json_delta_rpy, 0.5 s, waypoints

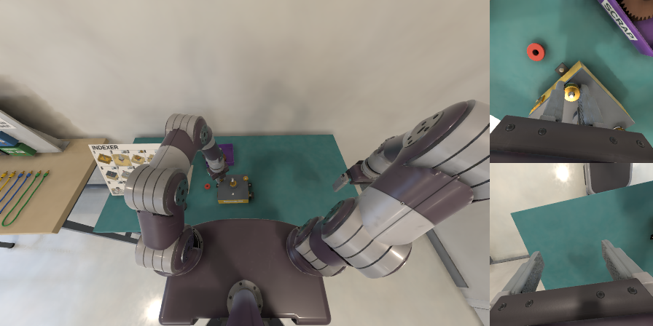R 267 -392 305, 0 0 -100, 0 100 0, 94. L 419 130 79, 1 0 -100, 59 -81 0, 24. Base. Head 0 57. Camera 12 -1 865, 54 0 -84, 0 -100 0

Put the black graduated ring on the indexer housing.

{"right": {"position": {"x": -0.1, "y": -0.4, "z": -0.1}}, "left": {"position": {"x": -0.1, "y": -0.5, "z": 3.6}, "rotation": {"roll": 0.0, "pitch": 0.0, "yaw": 0.1}, "grip": 0.41}, "base": {"forward": 0.1, "left": -0.2, "turn_left": 0.0}}
